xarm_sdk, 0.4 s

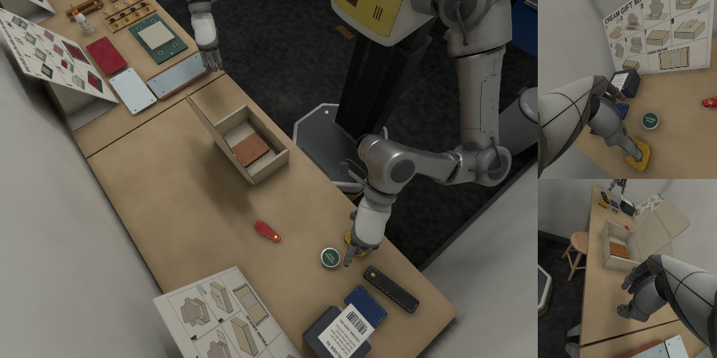R 472 -269 943, 0 0 -100, 53 85 0, 31, tips 15 27 134, 25 74 136, 7 74 135, -11 74 131. L 555 430 933, 11 -4 -99, -76 -65 -6, 72, tips 9 10 133, 16 -111 135, 7 -47 80, -11 -43 72. Base. Camera 775 445 1654, -21 -34 -91, -78 62 -5
right.set_servo_cartesian([472.3, -269.2, 943.4, 180.0, 0.0, 148.2])
right.set_gripper_position(251)
right.move_thumb(14.7, 27.1, 134.5)
right.move_index(25.1, 74.2, 135.5)
right.move_middle(6.7, 73.8, 135.0)
right.move_ring(-11.3, 73.9, 130.9)
left.set_servo_cartesian([555.3, 430.3, 932.8, -176.8, -5.8, -49.5])
left.set_gripper_position(593)
left.move_thumb(8.8, 9.6, 133.2)
left.move_index(16.4, -110.6, 134.8)
left.move_middle(6.7, -47.3, 80.0)
left.move_ring(-11.1, -43.1, 71.6)
base.move(0.0, 0.0, 0.0)

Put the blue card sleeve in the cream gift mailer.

right.set_gripper_position(253)
right.move_thumb(14.3, 27.3, 134.4)
right.move_index(25.1, 74.1, 135.5)
left.set_servo_cartesian([558.5, 483.1, 929.8, -176.9, -7.8, -32.2])
left.set_gripper_position(596)
left.move_thumb(8.3, 9.8, 133.0)
left.move_index(16.3, -112.4, 134.8)
left.move_middle(6.7, -47.4, 80.1)
left.move_ring(-11.1, -43.1, 70.8)
